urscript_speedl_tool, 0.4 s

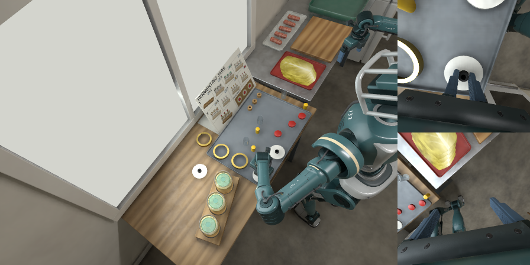R 595 1115 1004, 0 100 0, 88 0 47, 110. L 104 1372 483, 0 100 0, 77 0 -64, 21. Base. Camera 1400, -14 87 48, 99 16 0

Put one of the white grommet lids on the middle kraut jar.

speedl(in_tool([0.000, 0.000, 0.000, 0.00, 0.00, 0.00]), a=5) # right
rq_move(0) # right
speedl(in_tool([-0.005, 0.002, -0.022, 0.00, 0.00, 0.00]), a=5) # left
rq_move(231) # left
set_base([0.000, 0.000, 0.000])
